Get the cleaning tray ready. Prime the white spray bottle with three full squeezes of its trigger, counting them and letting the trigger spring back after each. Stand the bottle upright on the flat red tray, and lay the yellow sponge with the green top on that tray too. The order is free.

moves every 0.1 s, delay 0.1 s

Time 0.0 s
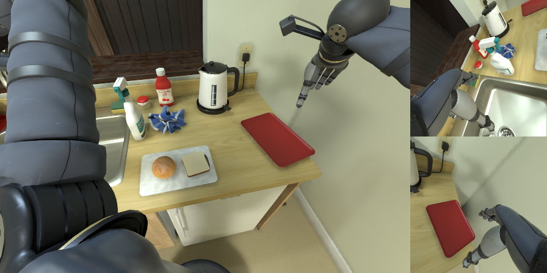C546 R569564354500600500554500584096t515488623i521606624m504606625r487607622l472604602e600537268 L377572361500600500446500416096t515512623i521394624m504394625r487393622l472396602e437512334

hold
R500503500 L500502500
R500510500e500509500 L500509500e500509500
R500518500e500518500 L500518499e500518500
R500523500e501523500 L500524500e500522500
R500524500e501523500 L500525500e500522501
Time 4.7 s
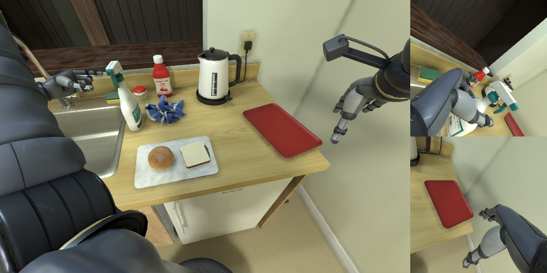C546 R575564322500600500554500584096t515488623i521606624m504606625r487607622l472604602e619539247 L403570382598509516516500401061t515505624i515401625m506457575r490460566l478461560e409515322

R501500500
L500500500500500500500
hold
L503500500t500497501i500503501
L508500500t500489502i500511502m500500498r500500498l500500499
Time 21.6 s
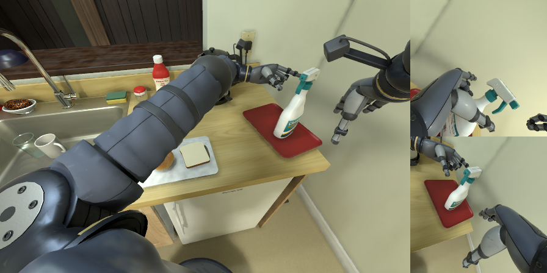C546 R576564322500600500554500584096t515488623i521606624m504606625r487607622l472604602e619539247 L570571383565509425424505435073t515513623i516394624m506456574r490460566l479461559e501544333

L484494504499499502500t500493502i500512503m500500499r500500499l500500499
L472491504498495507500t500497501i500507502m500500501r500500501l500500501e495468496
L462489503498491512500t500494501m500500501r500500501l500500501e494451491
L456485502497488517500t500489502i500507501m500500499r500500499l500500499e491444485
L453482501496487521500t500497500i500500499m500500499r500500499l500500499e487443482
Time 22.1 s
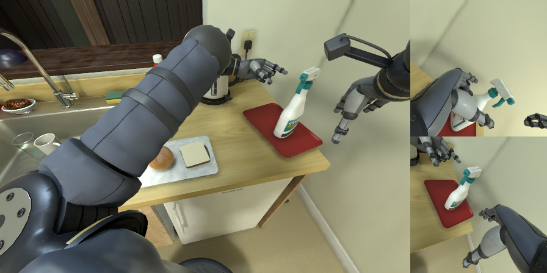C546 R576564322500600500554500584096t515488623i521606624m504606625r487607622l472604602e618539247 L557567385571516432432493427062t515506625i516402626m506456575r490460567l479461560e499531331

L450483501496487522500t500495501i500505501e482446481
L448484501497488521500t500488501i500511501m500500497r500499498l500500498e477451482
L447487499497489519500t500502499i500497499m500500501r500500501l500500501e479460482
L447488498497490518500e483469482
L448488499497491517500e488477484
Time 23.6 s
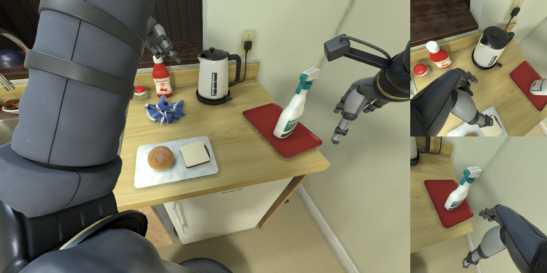C546 R576564322500600500554500584096t515488623i521606624m504606625r487607622l472604602e619539247 L470555391559571461503450413060t515504624i516402625m506456574r490460566l478461560e477495319

L448504511500496511500e482509515
L448506512501497510500e480510516
L448509513501497510500e478511516
L449510514501497510500e477513516
L451511514502498510500e478515515
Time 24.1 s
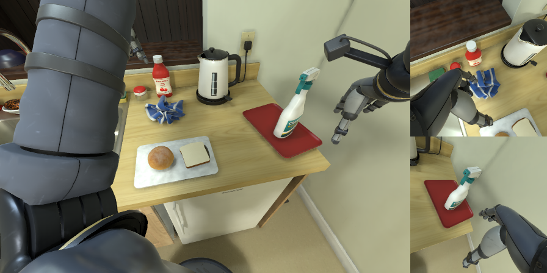C546 R576564322500600500554500584096t515488623i521606624m504606625r487607622l472604602e619539247 L438559398545583466520453414060t515504624i516402625m506456574r490460566l478461560e464501329

L454514515503498510500e478516514
L456516515503498509500
L457519517504499508500
L456522519504499508500
L457524520505499508500
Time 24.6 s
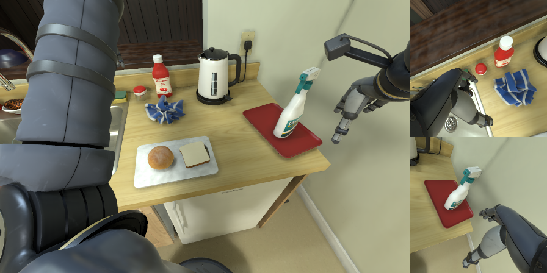C546 R576564322500600500554500584096t515488623i521606624m504606625r487607622l472604602e619539247 L415567407532590471528461412060t515504624i516402625m506456574r490460566l478461560e453509335

L460526520506500507500
L464528522508501506500
L466530524510502506500
L467534525511503505500
L469538525513503503500
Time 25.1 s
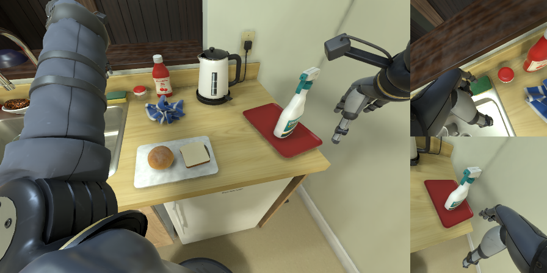C546 R576564322500600500554500584096t515488623i521606624m504606625r487607622l472604602e619539247 L394583419520596482531477408060t515504624i516402625m506456574r490460566l478461560e438524341

L474537522517504501500
L481533518519505499500
L489523511516504499500
L495513505512503499500e489499496
L500506502
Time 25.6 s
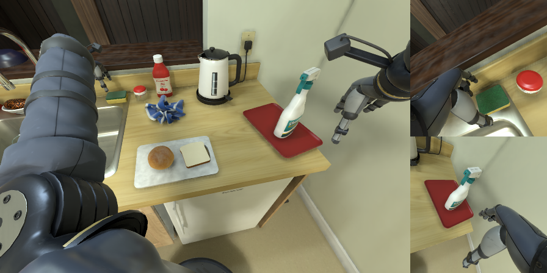C546 R576564322500600500554500584096t515488623i521606624m504606625r487607622l472604602e619539247 L382600429519598508523503403060t515504624i516402625m506456574r490460566l478461560e425538340

L501502500502500499500
hold
hold
L501503500
L502508501
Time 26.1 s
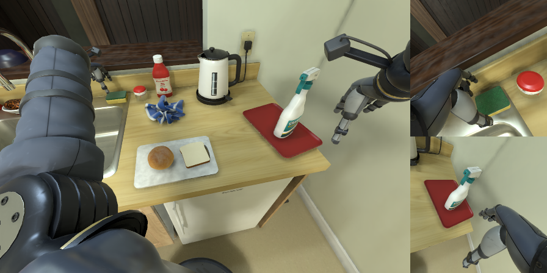C546 R576564322500600500554500584096t515488623i521606624m504606625r487607622l472604602e619539247 L382601429520597511523507403060t515504624i516402625m506456574r490460566l478461560e423537339

L503514502
L504519503e504514504
L505521503500500501500e507517506
L506522503e508518505
L505522503e505521505
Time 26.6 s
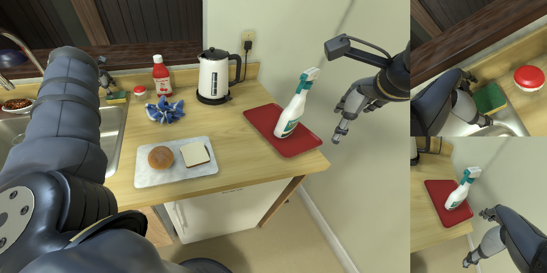C546 R576564322500600500554500584096t515488623i521606624m504606625r487607622l472604602e619538247 L384610431519598511523507403060t515504624i516402625m506456574r490460566l478461560e425542341

L504520503500501501500e503520503
L502515502e502515501
L500509500t500495500i500506500e502510501
L500504500t500487500i500514500
L500503500t500487500
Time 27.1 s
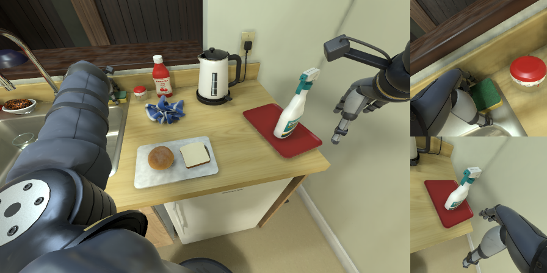C546 R576564322500600500554500584096t515488623i521606624m504606625r487607622l472604602e619539247 L386619432518598511522507403056t515502624i516406625m506456574r490460566l478461560e427552343

Lt500488500i500513500
Lt500488500i500512500
Lt500499500i500502500
Lt500494500i500506500m500500499r500500499l500500499
Lt500489499i500510499m500500497r500500497l501500497
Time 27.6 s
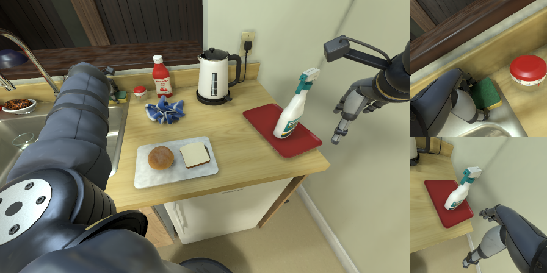C546 R576564322500600500554500584096t515488623i521606624m504606625r487607622l472604602e619539247 L386619432518598511522507403037t515490624i515419625m506456574r490460566l478461560e426553343

L500498499t501485499i501514499
L499492499t501486498i501513498m500500497r500500497
L499485498t501487498i501513498m500500497r500500497l501500497
L499480497t501487498i501512498m500500497
L500478498i501512498m500500497r500500497
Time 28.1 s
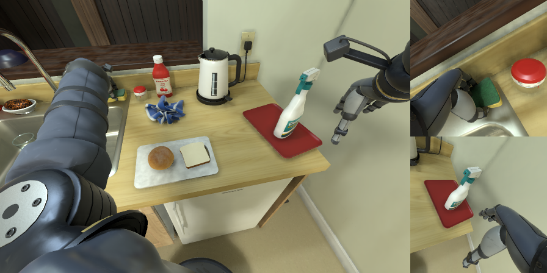C546 R576564322500600500554500584096t515488623i521606624m504606625r487607622l472604602e619539247 L385615431518598511522507403025t516481624i515427625m506456570r490460562l479461556e427550343

L500480499t500488498i501512498m500500497r500500497l500500498
L500483499i501511498m500500497l500500498
L500490499t500491499i501509499m500500497r500499497l500500498
Lt500494500i500506500m500500497l500499498
Lt500496500i500504500m500499498l500499499
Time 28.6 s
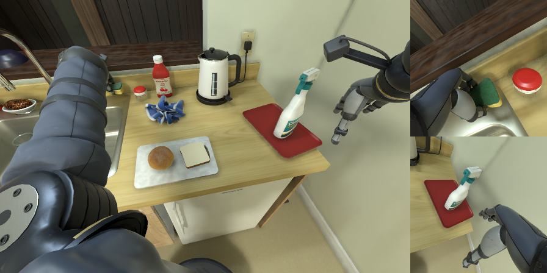C546 R576564322500600500554500584096t515488623i521606624m504606625r487607622l472604602e619539247 L385607431518598511522507403022t515479624i515429625m506456565r490460558l479461553e429544343

Lt500496500m500499500r499498500l500498500
Li500505499m500500503r500499502l500499502
Lt500496500i500504500m500501504r500500503l500500503
L500498499500502500500m500501504r500501504l500501503
L500496499500505500500i501504499m500500504r500501503l500501503
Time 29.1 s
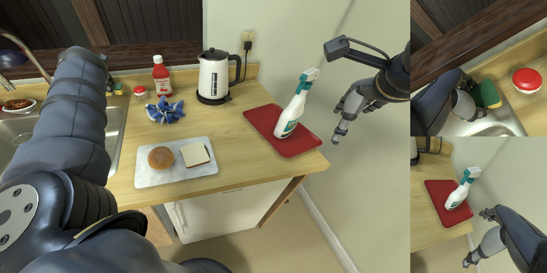C546 R576564322500600500554500584096t515488623i521606624m504606625r487607622l472604602e619539247 L385607431518598511521507403027t515483625i514426626m506456567r490459560l479459554e429544343

L502492497500510500500t501495499i501505499r500500503
L505489495500514500500m500500503l501501502
L509484494500517500500r500500502
L513480491500518500500t500493499i501506499
L518476488500518500500t500490499i501509499m500500499r500500499
